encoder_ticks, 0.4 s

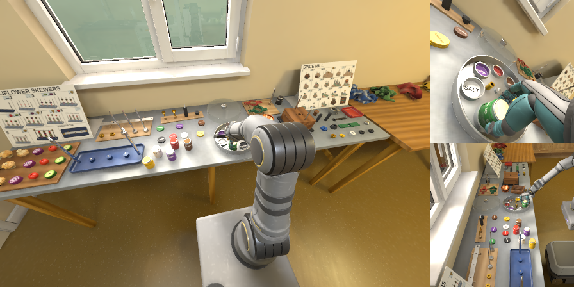R joints 4 14 2 121 -56 21 77, 498 -56 53, 0 0 -100, 86 -51 0, 43, tips 13 7 104, 18 63 106, 3 63 105. Torso joints 446. Base. Camera 16 143 635, 64 -13 -75, -20 -98 0
2092,2203,2068,3422,1411,2282,2925,43,13,7,104,18,63,106,3,63,105,446,0,0,2048

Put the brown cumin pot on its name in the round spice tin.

2107,2158,2124,3387,1533,2347,2797,55,13,5,105,18,73,106,3,73,105,446,0,0,2048
